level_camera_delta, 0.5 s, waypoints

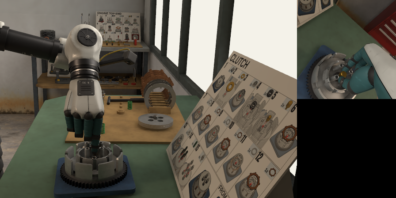R -103 298 672, 1 100 2, 18 1 -98, 4, tips 16 33 124, 16 57 125, 7 45 63, -10 43 56, -22 42 51. Base. Camera 1175, 1 28 96, 100 -4 0

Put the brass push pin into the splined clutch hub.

R499506500500500498496t501511496i501489496m500500500r500500500l500500500 B500500500
